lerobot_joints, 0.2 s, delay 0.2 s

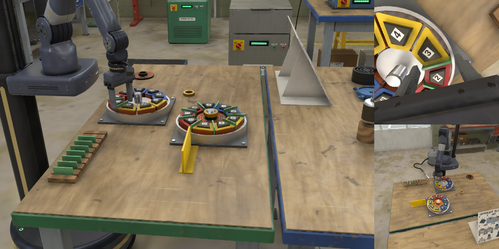R joints 32 40 109 -1 31 -1, 367 -192 70, 0 -1 -100, -50 -87 1, 70. Torso joints 590. Base. Camera 813 -1547 641, -14 89 -43, 99 14 -3
{"j1.pos": 31.8, "j2.pos": 39.6, "j3.pos": 108.6, "j4.pos": -0.6, "j5.pos": 31.5, "j6.pos": -1.4, "grip.pos": 64, "t1.pos": 590.1, "forward.pos": 0.0, "left.pos": 0.0, "turn_left.pos": 0.0}

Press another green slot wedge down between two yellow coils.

{"j1.pos": 38.0, "j2.pos": 37.5, "j3.pos": 105.6, "j4.pos": -0.6, "j5.pos": 36.6, "j6.pos": 3.2, "grip.pos": 64, "t1.pos": 590.1, "forward.pos": -0.1, "left.pos": -0.1, "turn_left.pos": 0.0}
